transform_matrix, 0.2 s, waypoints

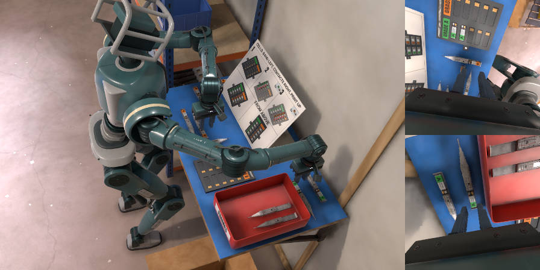R 567 -447 76, 0 0 -100, -100 -8 0, 23. L 270 -180 172, 0 0 -100, -100 -5 0, 27. Base. Camera -109 -1103 1378, 23 57 -79, 95 -30 6
right matrix: 0.077 -0.997 -0.001 0.567 -0.997 -0.077 -0.003 -0.447 0.003 0.001 -1.000 0.076; gripper: 0.023
left matrix: 0.046 -0.999 -0.003 0.270 -0.999 -0.046 -0.003 -0.180 0.003 0.003 -1.000 0.172; gripper: 0.027
base: 0.000 0.000 0.000

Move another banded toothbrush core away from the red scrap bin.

right matrix: 0.078 -0.997 -0.001 0.567 -0.997 -0.078 -0.003 -0.447 0.003 0.001 -1.000 0.070
